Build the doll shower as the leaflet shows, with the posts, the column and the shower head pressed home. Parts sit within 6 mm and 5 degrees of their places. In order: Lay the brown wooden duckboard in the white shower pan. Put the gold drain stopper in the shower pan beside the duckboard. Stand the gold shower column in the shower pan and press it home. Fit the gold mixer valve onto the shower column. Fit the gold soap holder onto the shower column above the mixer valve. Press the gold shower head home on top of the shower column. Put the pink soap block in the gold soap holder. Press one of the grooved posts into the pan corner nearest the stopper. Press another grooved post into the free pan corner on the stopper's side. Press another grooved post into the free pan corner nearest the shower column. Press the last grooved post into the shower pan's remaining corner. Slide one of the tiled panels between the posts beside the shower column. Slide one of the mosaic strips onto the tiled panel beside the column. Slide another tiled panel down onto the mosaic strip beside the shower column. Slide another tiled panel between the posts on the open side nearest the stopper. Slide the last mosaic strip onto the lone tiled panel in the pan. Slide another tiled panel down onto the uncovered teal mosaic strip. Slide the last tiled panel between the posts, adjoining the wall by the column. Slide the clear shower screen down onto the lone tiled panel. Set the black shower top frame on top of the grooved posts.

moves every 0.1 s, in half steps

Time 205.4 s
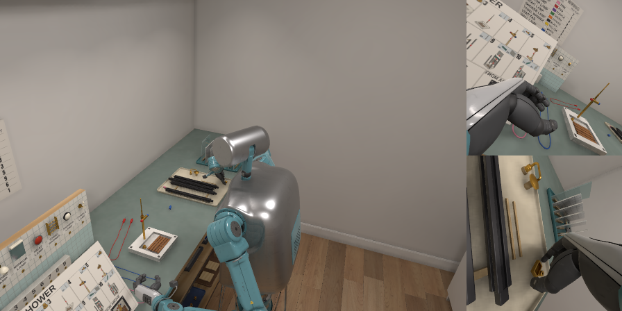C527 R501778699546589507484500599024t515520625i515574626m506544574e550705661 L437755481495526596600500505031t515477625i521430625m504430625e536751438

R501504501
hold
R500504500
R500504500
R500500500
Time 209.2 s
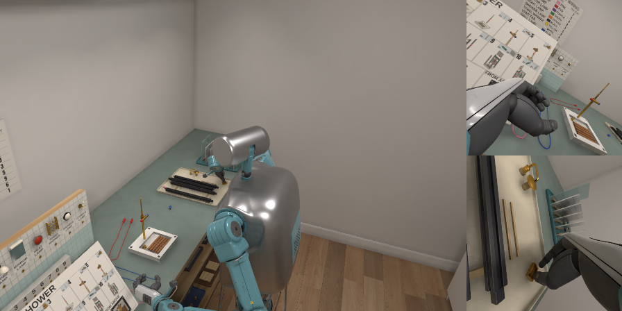C527 R501776699546589507484500599003t515533624i516558625m507544568e550704661 L437755481495526596600500505031t515477625i521430625m504430625e536751438

Rt500502501
Rt500503501i500496501
Rt500505500i501494500
Rt500505500i501494499
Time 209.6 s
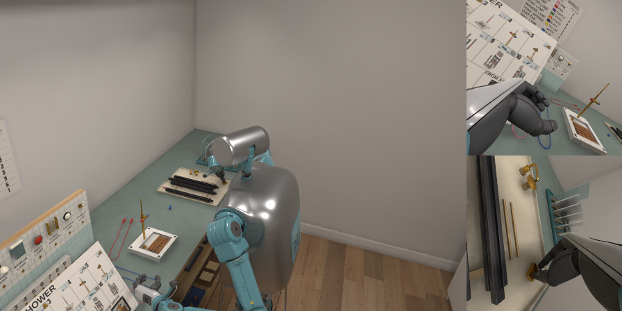C527 R501776699546589507484500599000t515535625i516556626m507544574e550704661 L437755481495526596600500505031t515477625i521430625m504430625e536751438

Rt500506500
Rt500505500
Rt500503500
Rt501505498i501495498m500500499
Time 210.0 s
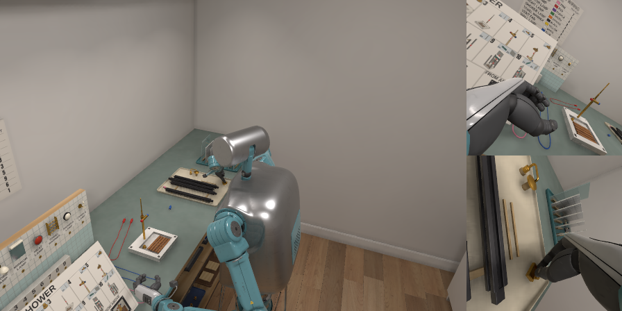C527 R501776699546589507484500599000t515540625i517552626m507544574e550704661 L437755481495526596600500505031t515477625i521430625m504430625e536751438

Rm500500497
hold
Rt500504499m500500497
Rt500504499m500500497
Rm500500497
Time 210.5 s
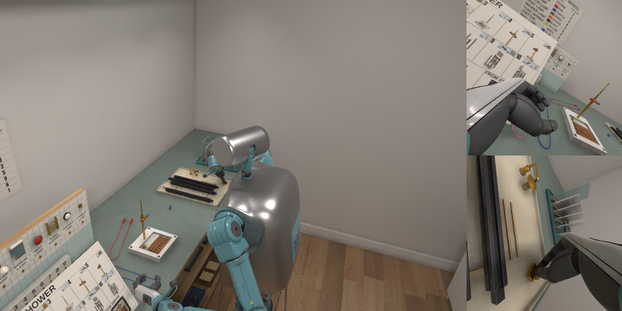C527 R501776699546589507484500599000t515540624i517551625m507544569e550704661 L437755481495526596600500505031t515477625i521430625m504430625e536751438

hold
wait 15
R500492500i500496499
R500482500t500502499i500499500m500500502
R500472500t500495500i499507501m500500505
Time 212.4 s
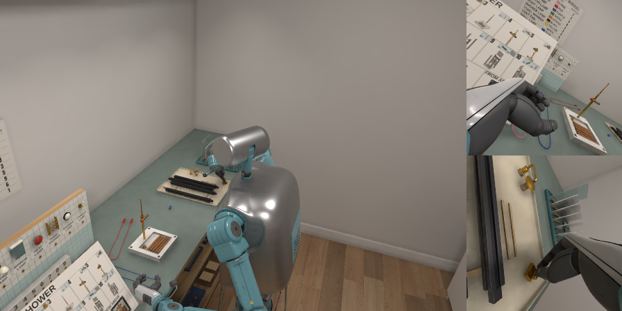C527 R501775699546589507484500599000t515540624i517551625m507544568e551703661 L437755481495526596600500505031t515477625i521430625m504430625e536751438

R499468499t500498500i499504500m500500506
R500472500t500493500i499509500
R500480500t500489500i499512500
R500488500t500487500i499513500
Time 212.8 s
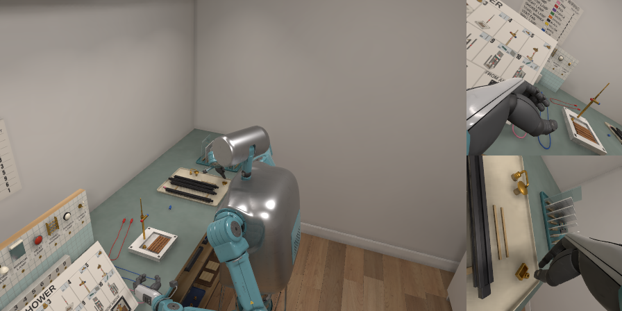C527 R501769699546589507484500599003t515534624i516560626m507544574e552701662 L437755481495526596600500505031t515477625i521430625m504430625e536751438

Rt500491500
hold
hold
Ri500501500
Rt500496501i500506501
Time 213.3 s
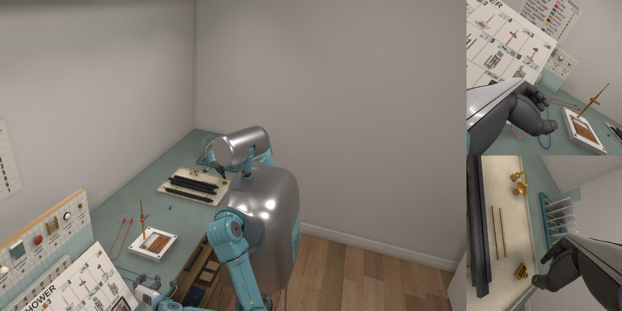C527 R501768699546589507484500599016t515525624i515569626m507544574e552701662 L437755481495526596600500505031t515477625i521430625m504430625e536751438

Rt500485502i499517502
Rt500473501i500528500
Rt500469498i500527498
Rt500476496i501521496
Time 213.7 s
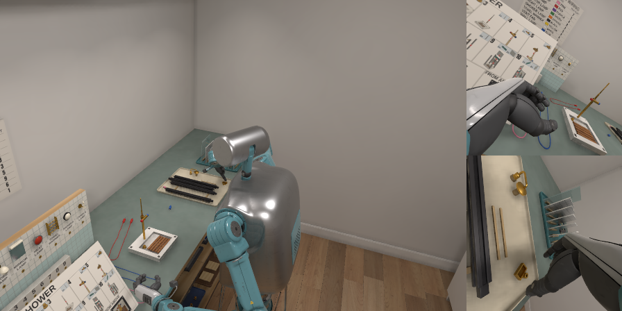C527 R501768699546589507484500599045t515506627i515590627m507544574e552701662 L437755481495526596600500505031t515477625i521430625m504430625e536751438

hold
hold
hold
hold
hold
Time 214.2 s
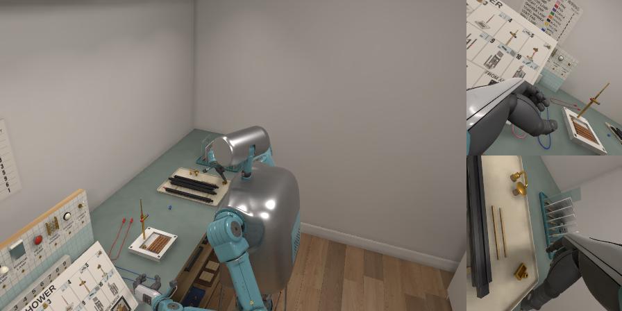C527 R501768699546589507484500599072t515488622i515606624m507544574e552701662 L437755481495526596600500505031t515477625i521430625m504430625e536751438

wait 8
R503502500t501504502i500495502
R504506501t501510502i500492502
R506510503500500497500t500511502i500487502
R504512504501500496500t500512501i500487498
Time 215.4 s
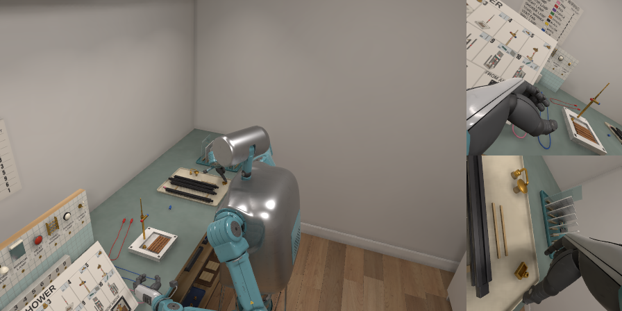C527 R502769700547588507484500599059t516496625i515597626m507544574e552701662 L438755481495526596600500505031t515477625i521430625m504430625e536751438

R506512503501500496500t500510497i500489494
R506512503501500496500t500510492i500490488
R506514503t500510486i501489484
R504518501t500510485i501490488
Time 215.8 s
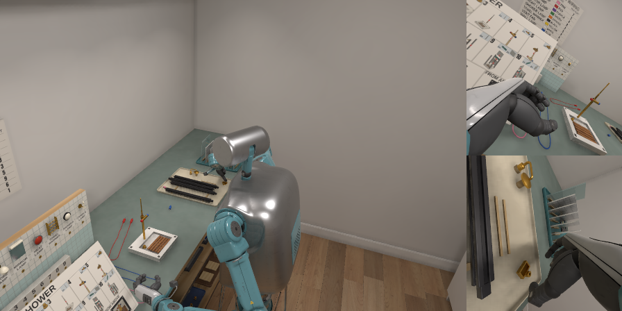C527 R503773700549587508484500599035t516511615i516579611m507544574e551703661 L437755481495526596600500505031t515477625i521430625m504430625e536751438

R501518501t501510488i501495493
R500518500t501506494i500497498
R499516499i500497500
R500512500t500501499i500499500
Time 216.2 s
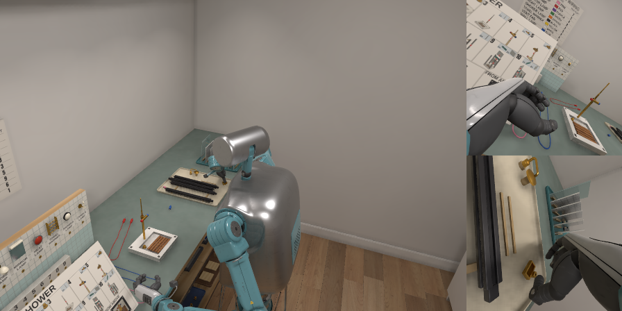C527 R503776700549587508484500599026t517518607i516575608m507544574e550704661 L437755481495526596600500505031t515477625i521430625m504430625e536751438

R500506500t500503499i500498499m500500498
Rt500501500i500499500m499500500
Rt500501500i500497500m500500498
Ri500500501m500500501
Ri500499500m500499500
Ri500501500m500500501
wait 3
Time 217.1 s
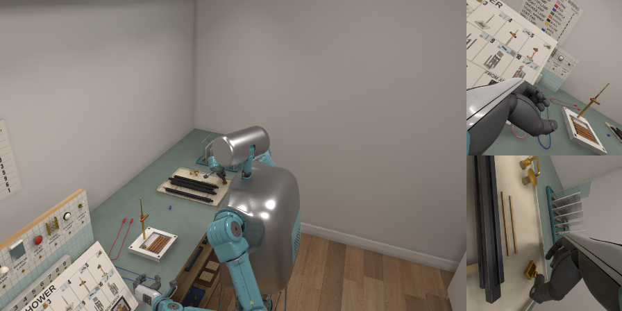C527 R503777700549587508484500599023t516520606i517573608m506544574e550704661 L437755481495526596600500505031t515477625i521430625m504430625e536751438

R501502499499498499500
R501506496499496499500t500499500i500501500
R502510491500496500500
R502512489500494500500i500502500
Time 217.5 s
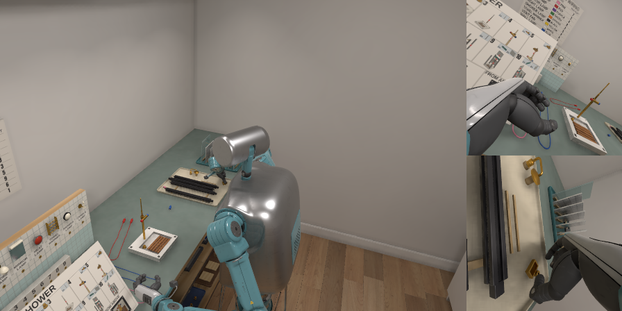C527 R503777700549587508482501598023t516520606i517573608m506544574e551704661 L437755481495526596600500505031t515477625i521430625m504430625e536751438

R502514491i500501500
R503512494500496500500
R500510497
R500506500
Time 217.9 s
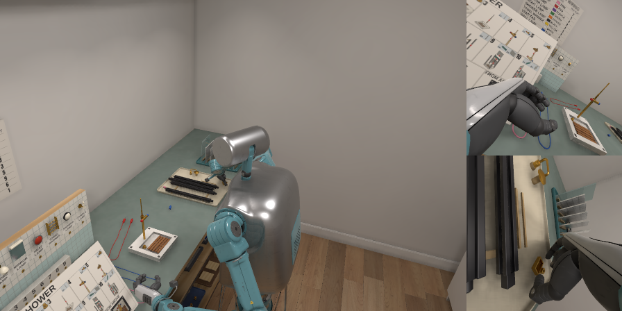C527 R504780698549587510479500598024t517520606i517575608m506544574e551705661 L437755481495526596600500505031t515477625i521430625m504430625e536751438

R500504500
hold
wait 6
R500502500
R499504499
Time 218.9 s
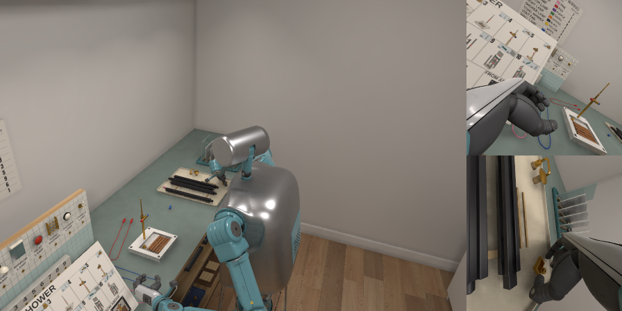C527 R504781698549587510479500598024t517520606i517575608m506544574e551705661 L437755481495526596600500505031t515477625i521430625m504430625e536751438

hold
R501502499
R501502499
R500504500
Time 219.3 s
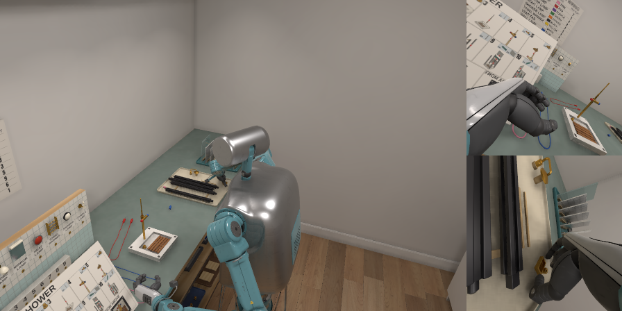C527 R504781698549587510479500598024t517520606i517575608m506544574e551705661 L438755481495526596600500505031t515477625i521430625m504430625e536751438

hold
R500504500
R500504500
R500504500
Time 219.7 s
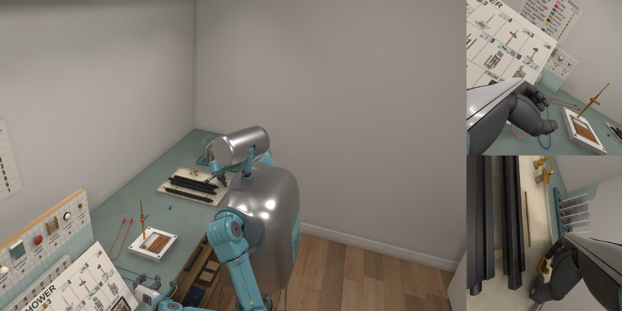C527 R504782698549587510479500598024t517520606i517574608m506544574e550706661 L438755481495526596600500505031t515477625i521430625m504430625e536751438

R500504500
hold
R500500500
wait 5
Rt500503500i500496500
Rt500504500i500495500
hold
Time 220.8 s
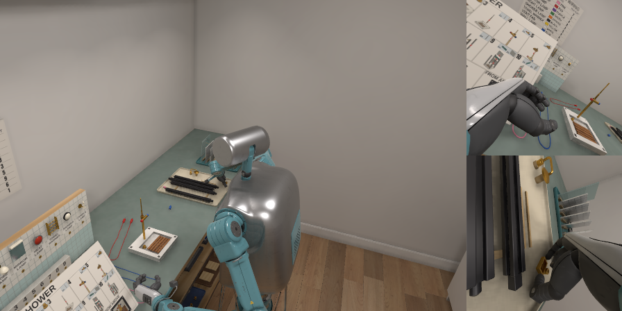C527 R504782698549587510479500598021t516521606i517572607m506544574e550706661 L437755481495526596600500505031t515477625i521430625m504430625e536751438

Ri500495500
Rt501503500i501495500
hold
Rt501503500i501495500
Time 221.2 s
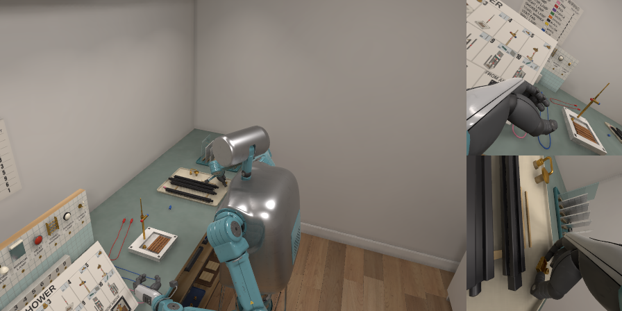C527 R504782698549587510479500598016t517525606i517567608m506544574e550706661 L438755481495526596600500505031t515477625i521430625m504430625e536751438

Rt500499500i500499500
Rt499501499i500497499m500500497
hold
R500502500t500504499i500496499m500500497
R500502500m500500497
Rt500502499i500497499m500500497
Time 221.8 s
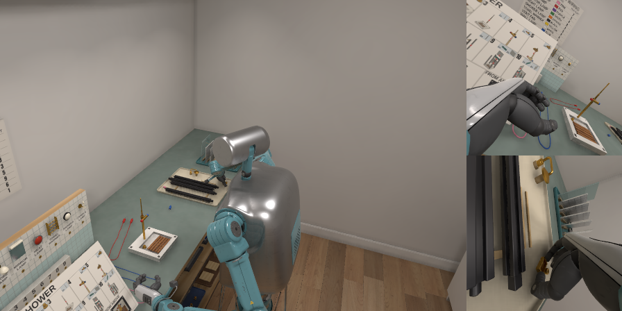C527 R504782698549587510479500598015t517525606i517566608m506544571e550706661 L438755481495526596600500505031t515477625i521430625m504430625e536751438

Rm500500497
R500504500t501502499i501496499m500500497
Rm500500497
R500502500
